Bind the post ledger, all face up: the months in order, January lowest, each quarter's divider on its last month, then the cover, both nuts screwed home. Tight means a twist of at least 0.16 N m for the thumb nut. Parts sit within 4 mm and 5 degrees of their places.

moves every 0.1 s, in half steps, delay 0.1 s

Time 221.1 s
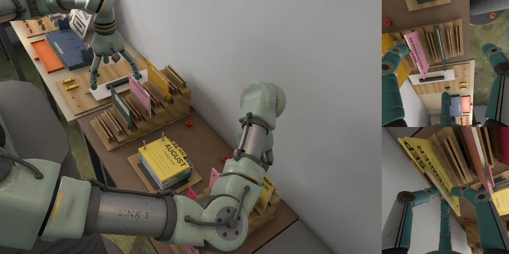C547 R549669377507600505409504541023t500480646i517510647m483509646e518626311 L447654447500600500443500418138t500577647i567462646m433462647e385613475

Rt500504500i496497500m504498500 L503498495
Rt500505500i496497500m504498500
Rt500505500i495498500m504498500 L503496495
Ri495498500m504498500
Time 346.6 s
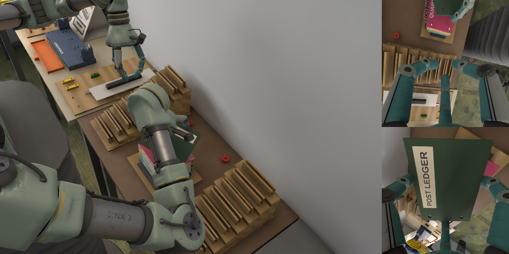C547 R493676402514593535415530457123t500434648i557539646m437537647e502648317 L459649442511594468475472407028t500522646i519489646m481489647e389619472

R517546470454556531500 L447516521543546508500
R510556480460548527500 L454518515541544507500
R503560490470538521500e488498537 L461514512537540507500e501494503
R499554497479528514500e481512529 L467512508529532505500
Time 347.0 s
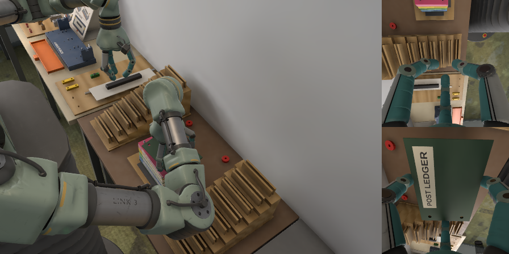C547 R495683397505599509403507479123t500434648i557539646m437537647e506641324 L451652446503599488454491412028t500522646i519489646m481489647e386615474

R498538499487518509500e480514522 L478506505521522504500
R498522499 L486502502513512502500
hold
hold
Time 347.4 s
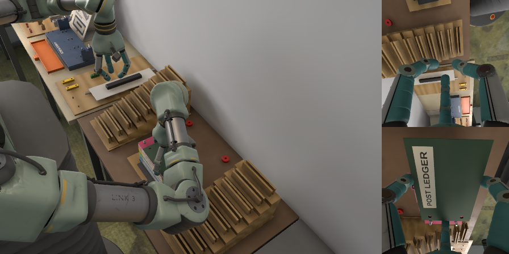C547 R495690397500600501401500488123t500434648i557539646m437537647e503643327 L447654448500600499443500418028t500522646i519489646m481489647e385615475

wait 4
L500498496
hold
hold
R491496509 L498498495
R485496522
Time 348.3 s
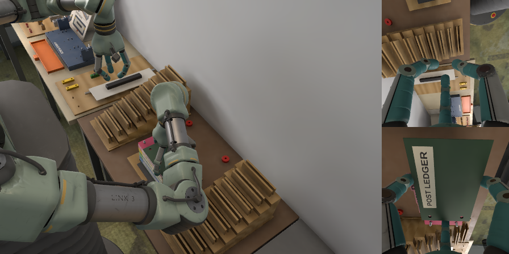C547 R495690397500600501401500488123t500434648i557539646m437537647e503643327 L447654448500600500443500418028t500522646i519489646m481489647e385615475

R475496537501502498500
R471496546499502497500
R470496543
R475496537
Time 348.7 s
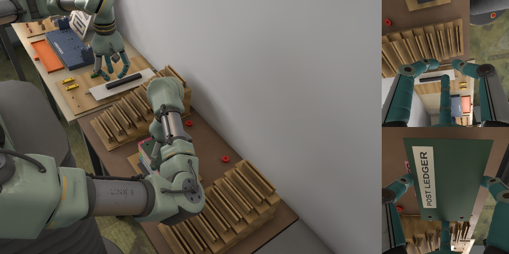C547 R492690401501600501401501489123t500434648i557539646m437537647e501643332 L447654447500600500443500418028t500522646i519489646m481489647e385615475

R484498523
R491498513
R496502504
hold
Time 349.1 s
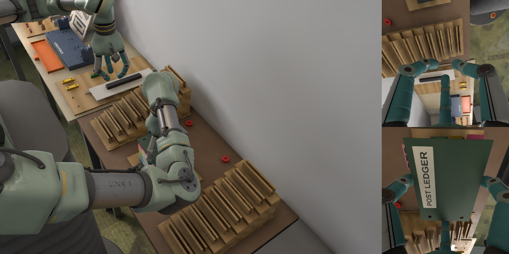C547 R489690407501600500401502489123t500434648i557539646m437537647e499642337 L447654448500600500443500418028t500522646i519489646m481489647e385615475

R497504496
R499504497
R499504497
R499502497
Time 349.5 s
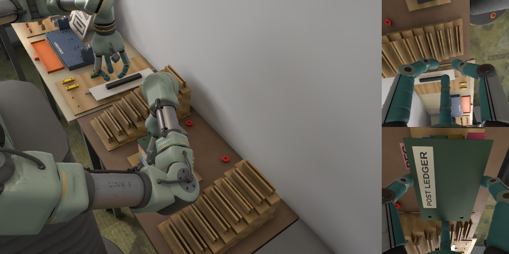C547 R489691407501600500401501489123t500434648i557539646m437537647e498643338 L447654447500600500443500418028t500522646i519489646m481489647e385615475

R499500497
hold
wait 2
R499502497
R499506497
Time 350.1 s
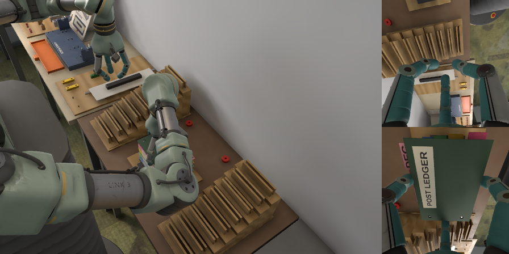C547 R489692407501600500401501489123t500434648i557539646m437537647e498643338 L447654448500600500443500418028t500522646i519489646m481489647e385615475

R499508497
R499506497
hold
R499500497
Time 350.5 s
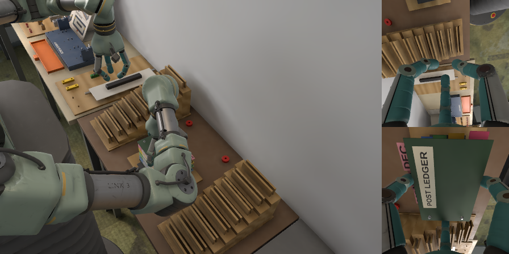C547 R489693407501600500401501489123t500434648i557539646m437537647e497644337 L447654448500600500443500418028t500522646i519489646m481489647e385615475

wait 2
Rt500507501i496494501m501499500
R499494497t500501500i500500501m500500501
Rt500498500i501501500m499501500
R499488497t500497500i502501500m497501500
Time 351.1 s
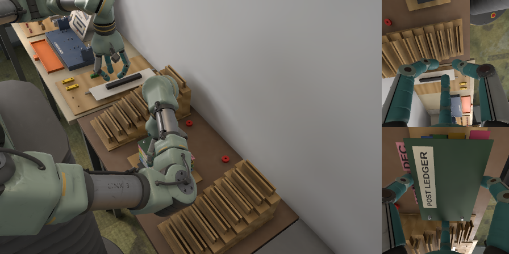C547 R489694407501600500401501489124t500434648i558539646m437537646e497644337 L447654448500600500443500418028t500522646i519489646m481489647e385615475

R500476496t500496500i503501500m496502500
R500460496t500491500i509503500m493504500
R500448496t500491499i508501500m496502500e518474509
R499446497i506499500m499500500
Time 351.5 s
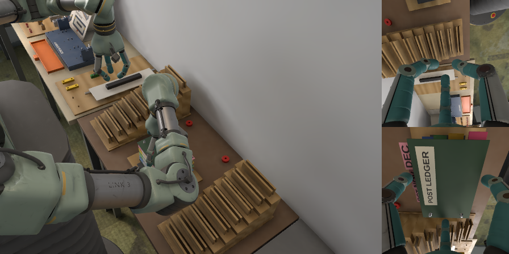C547 R489691407501600500401501489135t500428648i563542646m432539647e498642338 L447654448500600500443500418028t500522646i519489646m481489647e385615475

R499458497i502497500m502499500
Ri501498501
hold
hold
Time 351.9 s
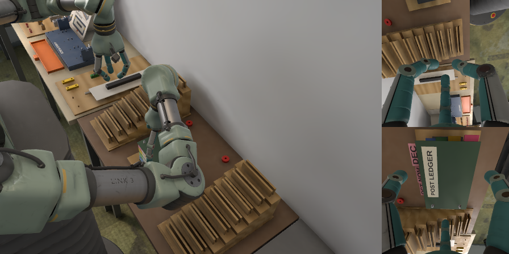C547 R489685407502600501401502489142t500421647i569541646m432539647e501639339 L447654448500600500443500418028t500522646i519489646m481489647e385615475

Ri499499500
hold
R502496496501502498500t500504500i497498500m504498500 L501494498t500504500i504498500m497498500
R511492501501506498500t500512500i491494500m510494500 L500480500
R524488505501512498500i490494500m510494500 L500458504e503452513
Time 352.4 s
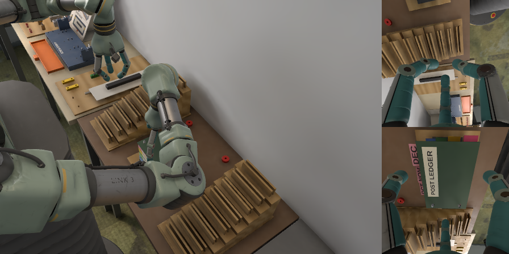C547 R489684407502600500401502490137t500424647i566539647m434538647e501638339 L447654448500600500443500418031t500524646i520488646m480488647e385615475

R548478515502522496500t500509500i491494500m510494500 L498420513
R571468524504530496500t500505500i491495500m510494500 L499384520
R590460529504538496500t500505500i490494500m510494500 L499356524e502362519
R600454532504544496500t500505500i490495500m510494500e505470516 L498340526e498348513
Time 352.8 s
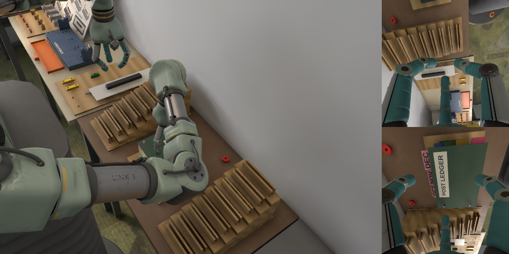C547 R496682410503600501400503500109t500436647i554531647m447530647e503636340 L447643450500600500443500418036t500526646i523487646m478487647e385605477

R607450528504548496500t500507500i490495500m510494500e510454529 L497336528e494344504
R607446527504550496500t500508500i490494500m510494500 L498342526e493358496
R608442520504550496500t500508500i490494500m510494500 L498368521e494380490
R608440516506550496500t500508500i490494500m510494500 L497400514e495406488
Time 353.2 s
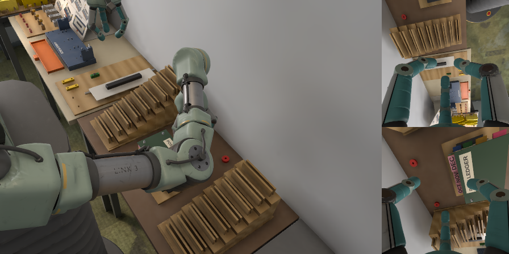C547 R513675415506600502403505525085t500444647i542525647m459523647e504629343 L447619455500600500443500418036t500526646i523487646m478487647e384582479

R606438510508552497500t500508500i490494500m511494500 L498438508
R606436506507554499500t500509500i489494500m511494500
R603434500509554500500t500512500i489494500m511494500
R596438496508552502500t500512500i494496500m505497500
